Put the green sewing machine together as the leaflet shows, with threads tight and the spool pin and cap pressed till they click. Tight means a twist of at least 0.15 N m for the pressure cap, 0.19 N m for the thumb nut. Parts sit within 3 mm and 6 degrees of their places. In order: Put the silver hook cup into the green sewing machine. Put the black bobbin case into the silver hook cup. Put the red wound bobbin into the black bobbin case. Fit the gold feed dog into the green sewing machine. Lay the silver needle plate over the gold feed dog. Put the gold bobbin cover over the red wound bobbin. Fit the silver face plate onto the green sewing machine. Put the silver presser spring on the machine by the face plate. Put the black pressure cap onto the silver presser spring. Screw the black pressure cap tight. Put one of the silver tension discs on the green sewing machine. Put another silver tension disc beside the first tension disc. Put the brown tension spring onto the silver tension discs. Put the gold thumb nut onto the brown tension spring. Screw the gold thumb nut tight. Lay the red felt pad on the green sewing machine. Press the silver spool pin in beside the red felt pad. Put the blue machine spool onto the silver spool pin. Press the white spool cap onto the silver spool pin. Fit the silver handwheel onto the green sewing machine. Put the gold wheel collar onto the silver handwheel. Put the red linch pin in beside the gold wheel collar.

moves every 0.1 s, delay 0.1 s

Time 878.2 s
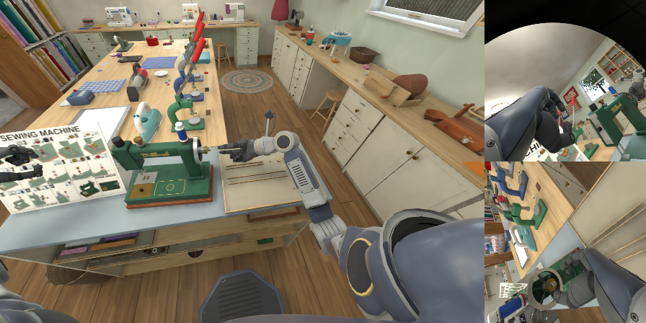C549 R486608359401505487496580560042t515518624i524575626m506575625r490540566l479539559e567624288 L358588327568541561471591471012t517472606i517434608m506457574r490460566l479461559e380584257 E489550

R527502516510491488500
R526502516511491488500
R525503515510491488500
R525503515510491488500
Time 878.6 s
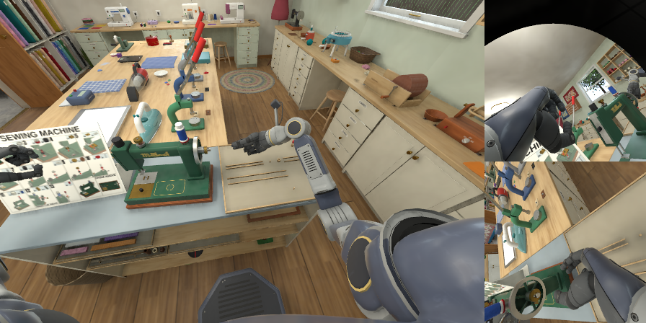C549 R496610365405522477500571570042t515518624i524575626m506575625r490540566l479539559e572619293 L358588326568541561471591471012t517472606i517434608m506457574r490460566l479461559e380584256 E489550

R525502514511491488500
R525501514511491488500
R525501515510491488500
R525501515510491489500
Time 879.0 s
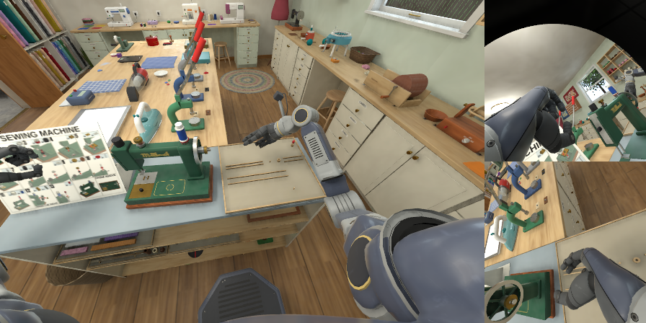C549 R508612372417546469501558582042t515518624i524575626m506575625r490540566l479539559e577611301 L358588326568541561471591471012t517472606i517434608m506457574r490460566l479461559e380584256 E489550

R525501515510492489500e511483511
R526501514511492488500
R526502514511491488500
R526503515510491488500
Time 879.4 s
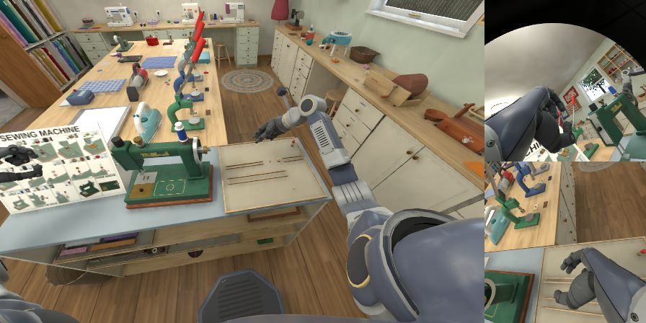C549 R520613379431565467499544590042t515518624i524575626m506575625r490540566l479539559e581604305 L358588326568541561471591471012t517472606i517434608m506457574r490460566l479461559e380584256 E489550

R525504515510491488500
R525504514511491488500
R524503513511491488500
R524502513510491489500
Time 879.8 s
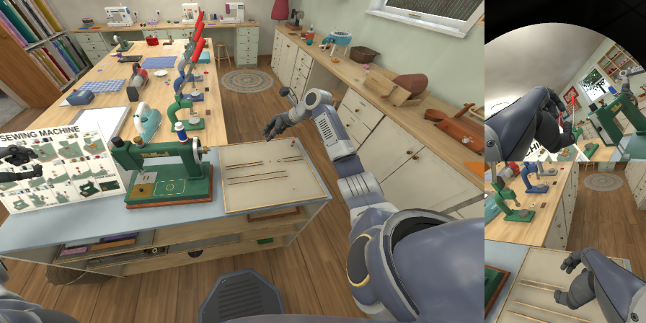C549 R530616385447579469493532594042t515518624i524575626m506575625r490540566l479539559e583600307 L358588326568541561471591471012t517472606i517434608m506457574r490460566l479461559e380584256 E489550

R524503513510492489500
R524504514511492488500e507490502
R524505515511491488500
R525505516511491488500
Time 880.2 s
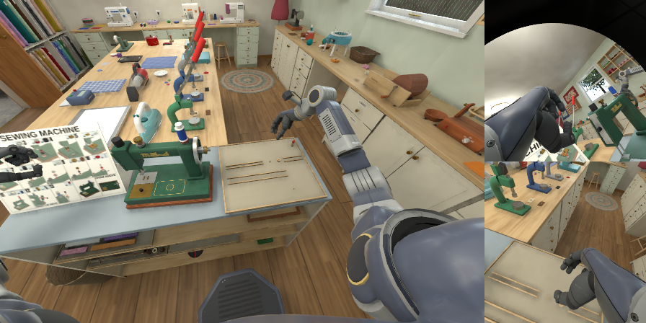C549 R542618393468592478483517597042t515518624i524575626m506575625r490540566l479539559e587594309 L358588326568541561471591471012t517472606i517434608m506457574r490460566l479461559e380584256 E489550

R525505515511491489500
R526505514510491489500
R526505513510491488500
R525506512511492488500
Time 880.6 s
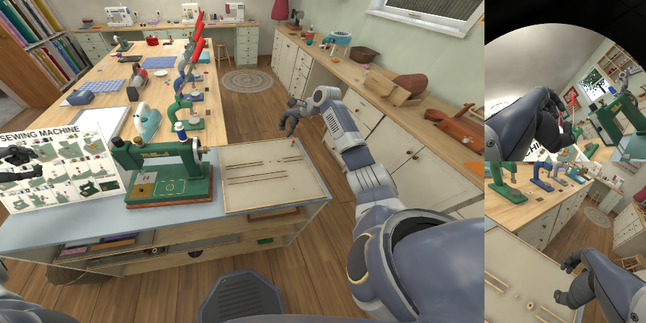C549 R553621399485598488473508596042t515518624i524575626m506575625r490540566l479539559e588593309 L358588326568541561471591471012t517472606i517434608m506457574r490460566l479461559e380584256 E489550

R524511511509493490500
R524517511507494493500
R520523511504497496500
R516527510e496501502
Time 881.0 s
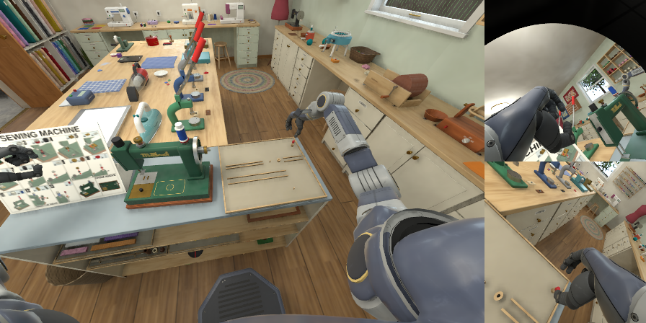C549 R564627405499600499464501593042t515518624i524575626m506575625r490540566l479539559e589593308 L358588326568541561471591471012t517472606i517434608m506457574r490460566l479461559e380584256 E489550

R512525507e496500503
R511520504
R507513502
R505508501
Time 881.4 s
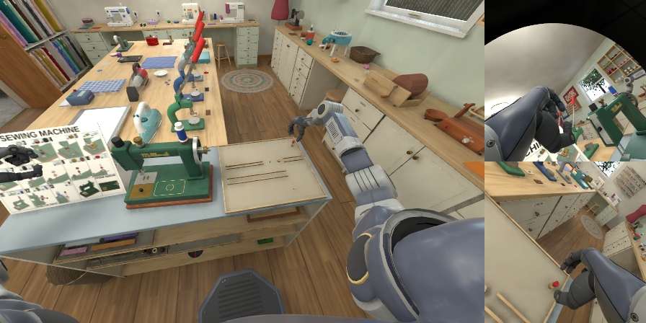C549 R569637408500600499464501593042t515518624i524575626m506575625r490540566l479539559e588594308 L358588326568541561471591471012t517472606i517434608m506457574r490460566l479461559e380584256 E489550

hold
hold
hold
hold
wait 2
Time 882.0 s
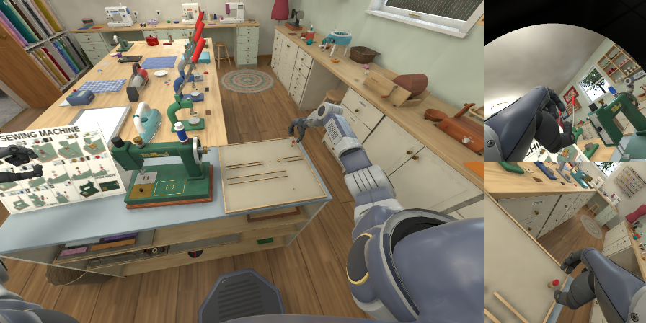C549 R569639409500600500464500593042t515518624i524575626m506575625r490540566l479539559e587595309 L358588326568541561471591471012t517472606i517434608m506457574r490460566l479461559e380584256 E489550

hold
R500502497t500505500i500494500m500495500
R500504497
R501506497t500505500i500494500m500495500
R502508497t500504500i500495500m500495500
R501508498t500504500m500496500
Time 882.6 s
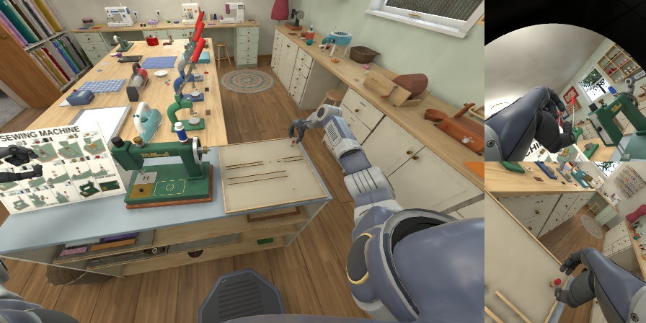C549 R569640408500600499464500593032t515523624i524570626m506571625r490540566l479539559e587596308 L358588326568541561471591471012t517472606i517434608m506457574r490460566l479461559e380584256 E489550

R500507498t500503499i499497499m500499499
R500505499t501513497i499493498m500494498r500500498l500500499
R501504499t500502500i500499500m500499500r500501500l500499500
Rt500508498i500496499m500496499r500500498l500500499
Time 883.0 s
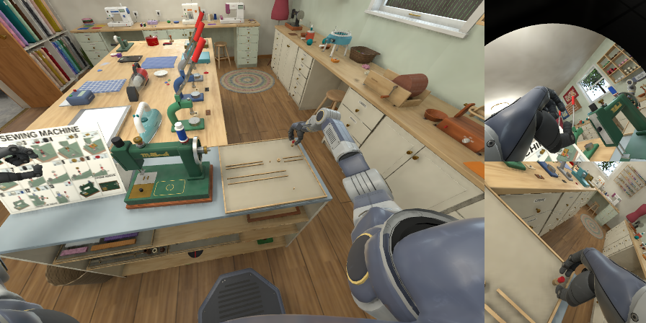C549 R569644408500600499464500593022t516528624i523564625m506567624r490540566l479539559e586597307 L358588326568541561471591471012t517472606i517434608m506457574r490460566l479461559e380584256 E489550

Rt499495502i500504501m500502502r500500501l500500501
Rm500502501
Rm500502501
hold
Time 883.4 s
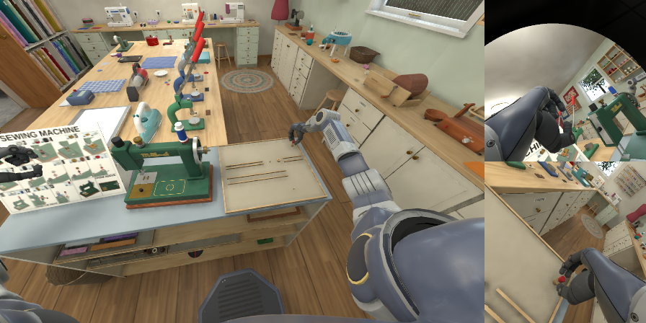C549 R569644408500600500464500593022t515529624i523566625m506566625r490540566l478539560e586597307 L358588326568541561471591471012t517472606i517434608m506457574r490460566l479461559e380584256 E489550

Rt500499500
hold
hold
R500499499
R499498498
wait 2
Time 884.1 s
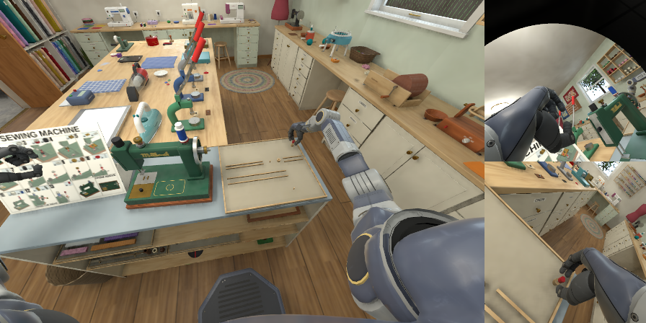C549 R569644408500600500464500593024t515528625i523566625m506566625r490540566l478539560e586597307 L358588326568541561471591471012t517472606i517434608m506457574r490460566l479461559e380584256 E489550

hold
Rt500505500i500496500m500496500
Rt500506500i500495500m500495500
Ri500495500m500495500
Rt500505500i500494500m500495500
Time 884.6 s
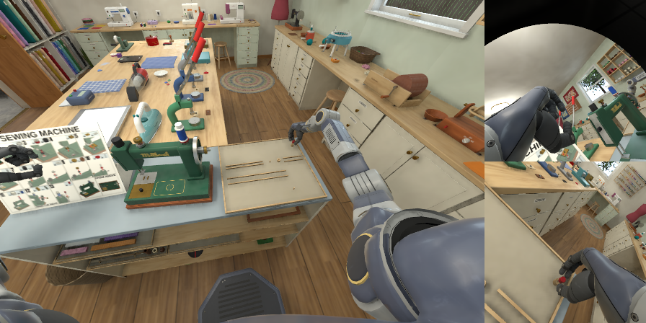C549 R569644408500600499464500593015t515532625i523562626m506562625r490540566l478539560e586597307 L358588326568541561471591471012t517472606i517434608m506457574r490460566l479461559e380584256 E489550

Rt500505500i500494500m500495500
Rt500505500i500494500m500495500
Ri500494500m500495500
Rt500504498i500497499m500498499
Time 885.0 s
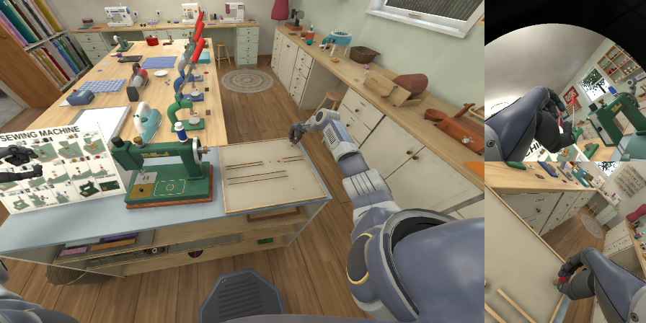C549 R569644408500600500464500593007t515535625i524557626m507558626r490540566l478539560e586597307 L358588326568541561471591471012t517472606i517434608m506457574r490460566l479461559e380584256 E489550

Rt501511496i499495498m499496498r500500498l501500498
Rt502518493i498494496m499494496r500500497
Rt502519493i498492496m499493496l501500497
Rt502517494i498491496r500500497
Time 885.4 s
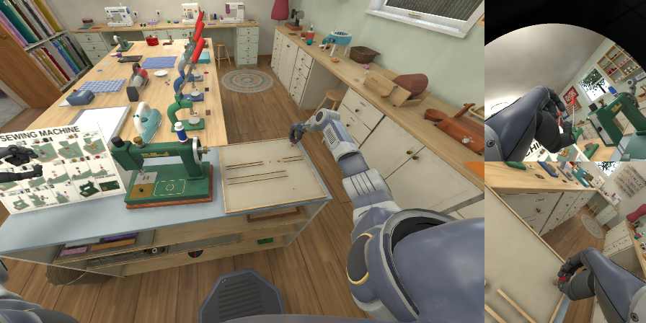C549 R569644408500600499464500593003t515538624i524556625m506556625r490540564l479539558e586597307 L358588326568541561471591471012t517472606i517434608m506457574r490460566l479461559e380584256 E489550

Rm500493497r500500497l501500497
Rt502515495r500500497
Rr500500497l500500498
Rr500500497l500500498
hold
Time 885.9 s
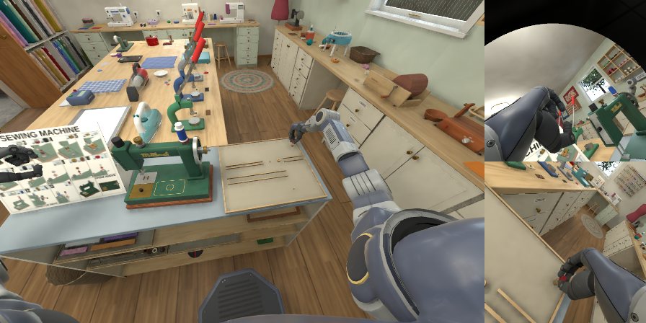C549 R569644408500600499464500593002t515539624i524556625m506557625r490540560l479539555e586597307 L358588326568541561471591471012t517472606i517434608m506457574r490460566l479461559e380584256 E489550

Rm500492496r500501498l500501498
hold
hold
R501497500r499501499l500501499
R501494500
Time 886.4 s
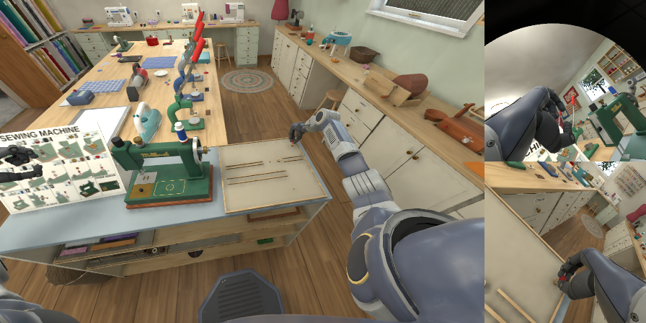C549 R569644408500600499464500593002t515539624i524556625m506557625r490541557l479541552e586597307 L358588326568541561471591471012t517472606i517434608m506457574r490460566l479461559e380584256 E489550

R501492500
R501491499t501515494r500501499l500501499
R500490499
R499489499
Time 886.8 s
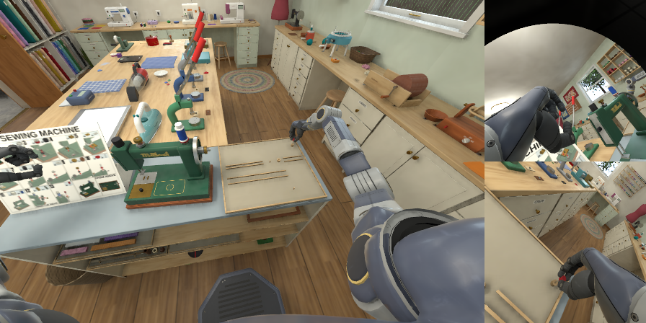C549 R569641408500600500464500593002t515539624i524556625m506557625r490542556l478542551e587596308 L358588326568541561471591471012t517472606i517434608m506457574r490460566l479461559e380584256 E489550

R500487499
R500487499
R500491499
hold
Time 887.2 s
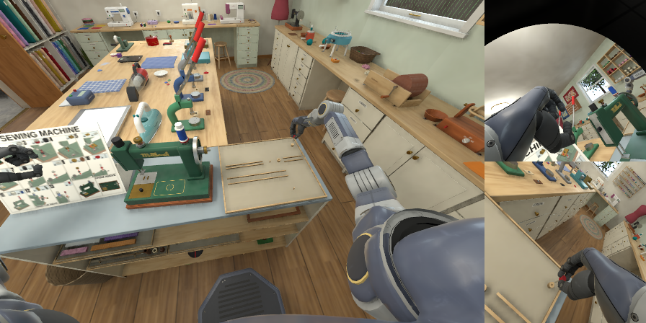C549 R569636408500600500464500593002t515539624i524556625m506557625r490542556l478542551e587595308 L358588326568541561471591471012t517472606i517434608m506457574r490460566l479461559e380584256 E489550

hold
R501500499
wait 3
R499495497
R497490496
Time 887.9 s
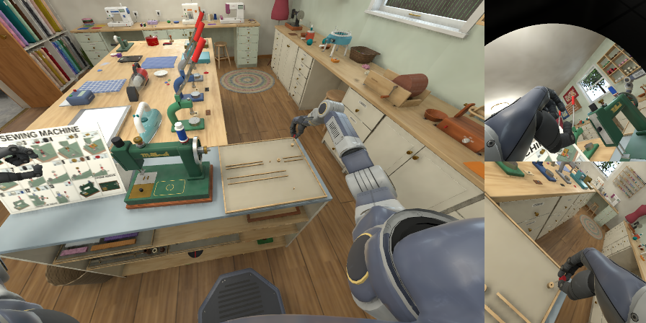C549 R569635408500600500464500593002t515539624i524556625m506557625r490542556l478542551e588594308 L358588326568541561471591471012t517472606i517434608m506457574r490460566l479461559e380584256 E489550

R495483495
R492477494e505493501
R488472492e506492501
R483470488i497490496r500501500e504493501
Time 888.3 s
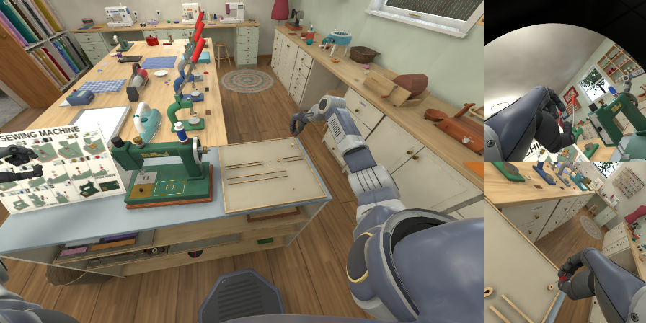C549 R566628406500600500464500593002t515539624i524556625m506557625r490542556l478542551e589593308 L358588326568541561471591471012t517472606i517434608m506457574r490460566l479461559e380584256 E489550

R475472482
R468477477501500500500
R463481475
R462483476500501500500
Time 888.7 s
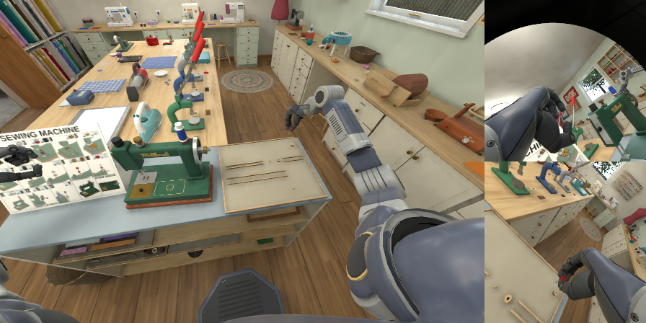C549 R555617399500600501465499593003t515539624i524556625m506556625r490543556l478542551e591593307 L358588326568541561471591471012t517472606i517434608m506457574r490460566l479461559e380584256 E489550

R462485476500501500500e496500503
R461486475501501500500e495499504
R461485476
R461484477
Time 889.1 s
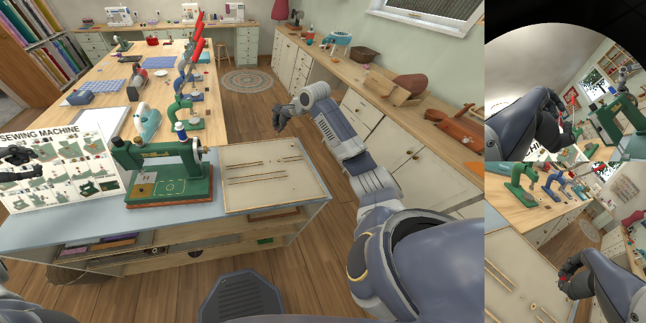C549 R538610389500600502466498594003t515539624i524556625m506556625r490543556l478542551e590594307 L358588326568541561471591471012t517472606i517434608m506457574r490460566l479461559e380584256 E489550

R462485477500501500500
R462486477501501500500
R461485476e485492514
R461483475501500500500e483488515
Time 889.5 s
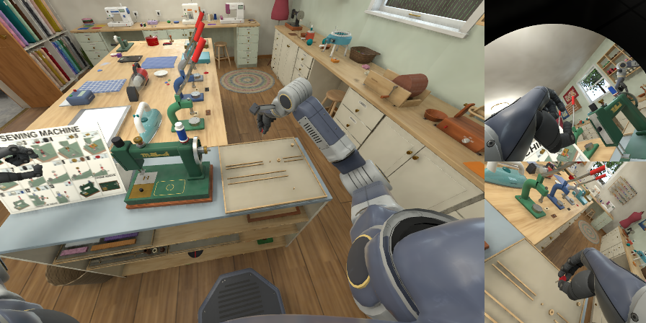C549 R521604379500600503467497594002t515539624i524556625m506556625r490543556l478542551e584593312 L358588326568541561471591471012t517472606i517434608m506457574r490460566l479461559e380584256 E489550

R462482475501501500500e479488515
R463483476e476488516
R462485476e473488516
R460486477501501500500e469488515
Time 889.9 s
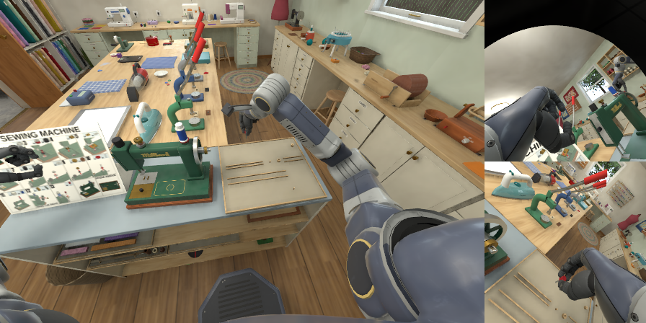C549 R501596368500600505468496595002t515539624i524556625m506556625r490543556l478542551e572586320 L358588326568541561471591471012t517472606i517434608m506457574r490460566l479461559e380584256 E489550

R459491479e467489512
R459499481t501514495e466492509
R463503484e469495506
R468505487e473497504
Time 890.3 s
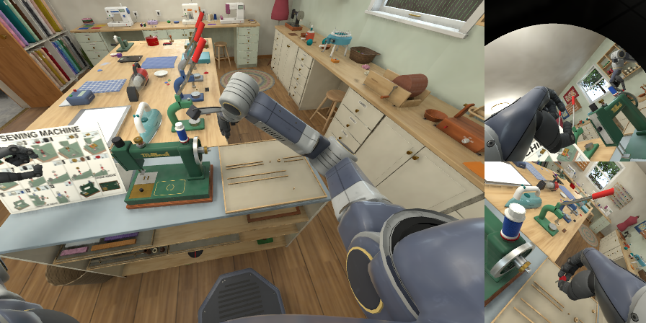C549 R485593360501600506469495595002t515539624i524556625m506556625r490543556l478542551e561583324 L358588326568541561471591471012t517472606i517434608m506457574r490460566l479461559e380584256 E489550

R475503490500500501500
R481501492
R488500494
R493499496
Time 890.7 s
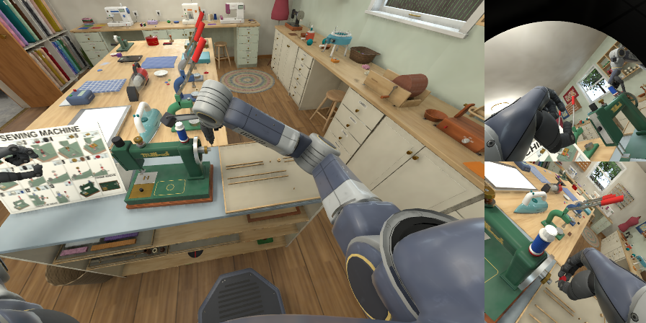C549 R473595356500600505469495595002t515539624i524556625m506556625r490543556l478542551e551581325 L359588326568541561471591471012t517472606i517434608m506457574r490460566l479461559e380584256 E489550

hold
hold
hold
hold
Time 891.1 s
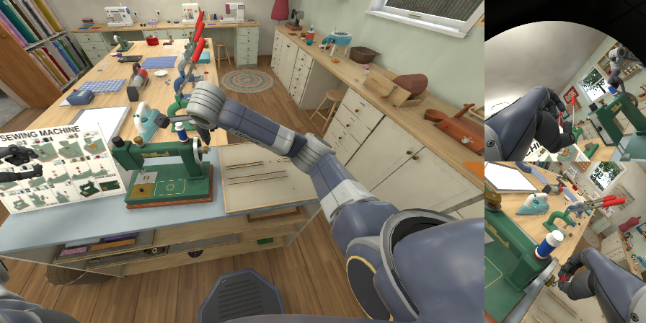C549 R471595355500600506469495595002t515539624i524556625m506556625r490543556l478542551e549581325 L359588326568541561471591471012t517472606i517434608m506457574r490460566l479461559e380584256 E489550

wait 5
R501501499
R500502499
hold
R501501498
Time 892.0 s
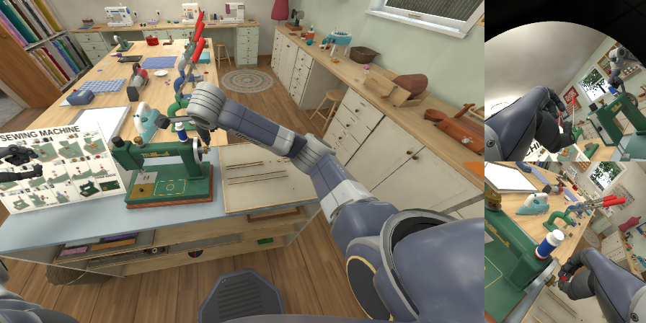C549 R470595355500600506469495595002t515539624i524556625m506556625r490543556l478542551e549582325 L359588326568541561471591471012t517472606i517434608m506457574r490460566l479461559e380584256 E489550

R501500498
R500499498
hold
R500499499
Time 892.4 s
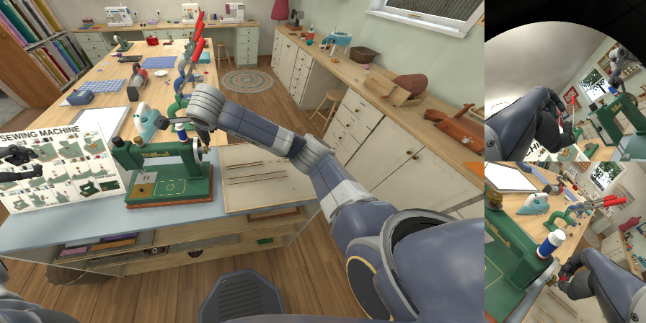C549 R470595355500600506469495595002t515539624i524556625m506556625r490543556l478542551e548582325 L359588326568541561471591471012t517472606i517434608m506457574r490460566l479461559e380584256 E489550

hold
R500499500
hold
hold
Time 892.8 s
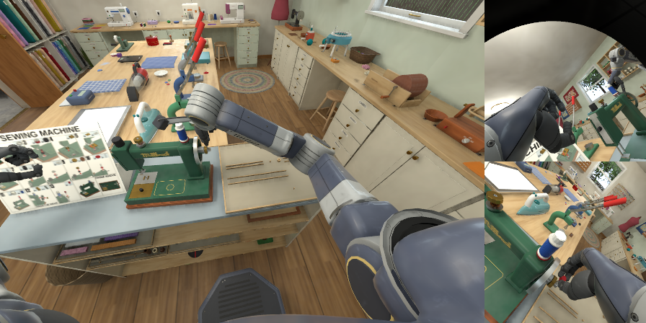C549 R469595355500600506469495595002t515539624i524556625m506556625r490543556l478542551e548581325 L359588326568541561471591471012t517472606i517434608m506457574r490460566l479461559e380584256 E489550

Rt500514495
hold
hold
hold
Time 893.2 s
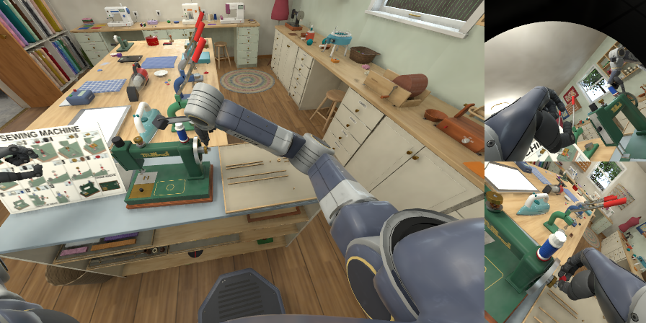C549 R469595355500600506469495595002t514539624i523556625m506556625r490543556l478542551e548581325 L359588326568541561471591471012t517472606i517434608m506457574r490460566l479461559e380584256 E489550

hold
R502500499
R502501499
R501501499
R500500499
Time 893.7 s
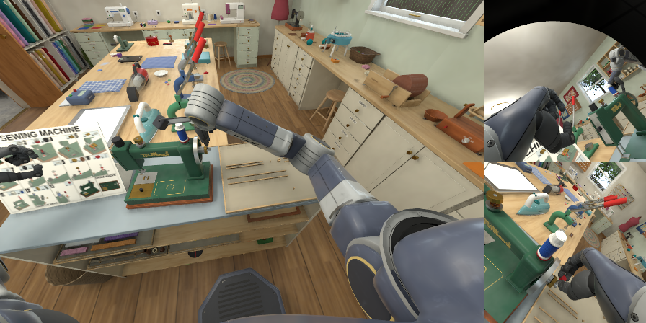C549 R469596355500600506469495595002t514539624i523556625m506556625r490543556l478542551e548582325 L359588326568541561471591471012t517472606i517434608m506457574r490460566l479461559e380584256 E489550

hold
hold
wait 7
R501499498
hold
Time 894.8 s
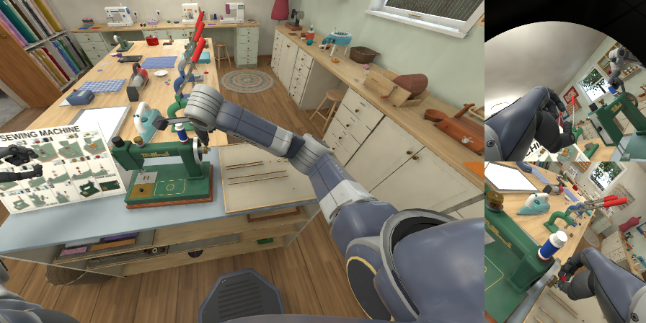C549 R469596355500600506469495595002t514539624i523556625m506556625r490543556l478542551e548582325 L359588326568541561471591471012t517472606i517434608m506457574r490460566l479461559e380584256 E489550

R500499499
hold
R501499499
hold
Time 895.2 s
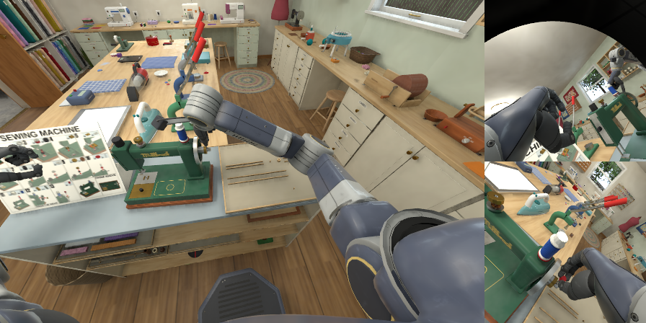C549 R469596355500600506469495595003t514539624i523556625m506556625r490543556l478542551e548582325 L359588326568541561471591471012t517472606i517434608m506457574r490460566l479461559e380584256 E489550

Ri498490496m500491495
hold
hold
R502499499
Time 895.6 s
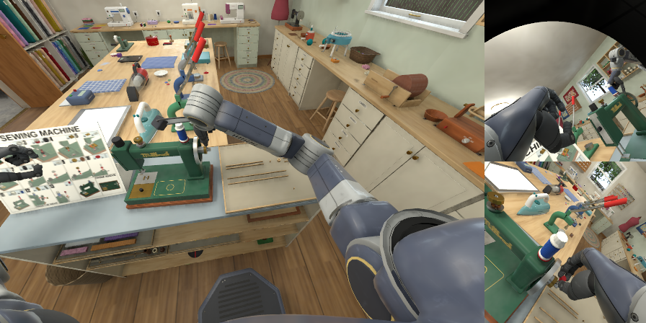C549 R469596355500600506469495595003t514538624i524556625m507556625r490543556l478542551e548582325 L359588326568541561471591471012t517472606i517434608m506457574r490460566l479461559e380584256 E489550

hold
R503499499
hold
hold
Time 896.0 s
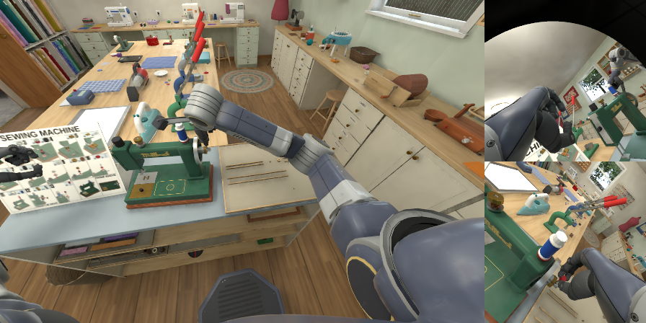C549 R469595355500600506469495595003t514538624i524556625m507556625r490543556l478542551e548582325 L359588326568541561471591471012t517472606i517434608m506457574r490460566l479461559e380584256 E489550

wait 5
R502499498t502514495m499492496
hold
hold
hold
